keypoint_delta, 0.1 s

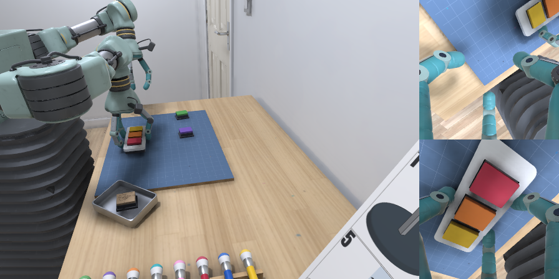R -246 381 743, 1 100 0, -98 1 -20, 64, tips 0 -51 146, 30 18 146, -30 17 145. L -261 287 932, 9 94 -33, 16 -34 -93, 65, tips 0 40 147, 35 -20 146, -35 -20 147. Base. Camera 412, -2 47 88, 100 3 0

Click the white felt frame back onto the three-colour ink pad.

R500502500486500497515499503t500505500i499497500m500498500 L500500500501499496500502504t500500500i500500500m500500500 B500500500
